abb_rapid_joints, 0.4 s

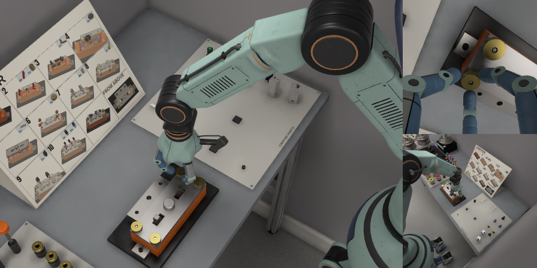R joints -20 29 102 -3 42 -69, 459 169 74, 0 0 -100, -2 100 0, 28, tips 0 -22 147, 19 11 147, -19 11 147. Torso joints 287. Base. Camera 47 704 1153, 32 -49 -81, -83 -56 0
MoveAbsJ [-19.6,29.4,102.0,-3.4,41.9,-69.1], vmax, fine, tool0;
g_MoveTo 27.7;
Set_thumb [0.0,-21.8,146.7];
Set_index [18.8,11.1,146.6];
Set_middle [-19.0,11.0,146.5];
Set_torso [286.8];
Set_base [0.0,0.0,0.0];

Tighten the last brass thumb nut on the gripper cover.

MoveAbsJ [-19.6,29.4,102.0,-3.4,41.9,-69.4], vmax, fine, tool0;
g_MoveTo 18.9;
Set_thumb [0.0,-16.8,146.7];
Set_index [14.8,8.1,146.6];
Set_middle [-15.0,9.0,146.5];
